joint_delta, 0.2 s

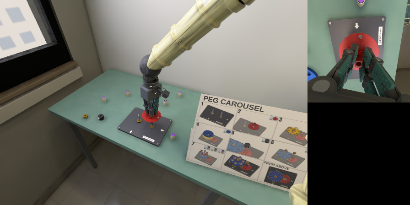R joints 142 9 32 114 142 43 12, 642 -21 129, -1 0 -100, -64 77 1, 15. Torso joints 575. Base. Head -3 41. Camera 135 -5 612, 76 -4 -65, -5 -100 0

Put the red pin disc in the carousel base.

R498499499500498497501494 B500500500
